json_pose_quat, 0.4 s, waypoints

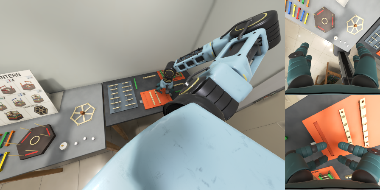R 269 -464 841, 0 0 -100, 80 60 0, 22, tips 19 -19 109, 19 19 109, -19 19 109, -19 -18 109. L 533 249 1180, 0 0 -100, 0 -100 0, 112, tips 19 66 131, 19 -66 131, -19 -66 131, -19 66 131. Base. Head -47 57. Camera 101 -52 1430, 38 -40 -84, -73 -69 0
{"right": {"position": [0.269, -0.464, 0.841], "rotation": [0.002, -0.446, -0.895, -0.001], "gripper": 0.022, "thumb": [0.019, -0.019, 0.109], "index": [0.019, 0.019, 0.109], "middle": [-0.019, 0.019, 0.109], "ring": [-0.019, -0.018, 0.109]}, "left": {"position": [0.533, 0.249, 1.180], "rotation": [0.000, 1.000, 0.000, -0.001], "gripper": 0.112, "thumb": [0.019, 0.066, 0.131], "index": [0.019, -0.066, 0.131], "middle": [-0.019, -0.066, 0.131], "ring": [-0.019, 0.066, 0.131]}, "base": [0.000, 0.000, 0.000], "head": [-0.814, 0.987]}

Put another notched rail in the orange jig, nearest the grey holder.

{"right": {"position": [0.256, -0.552, 0.843], "rotation": [-0.001, -0.705, -0.709, -0.001], "thumb": [0.019, -0.019, 0.108]}, "left": {"position": [0.533, 0.248, 1.180]}, "head": [-0.797, 0.987]}
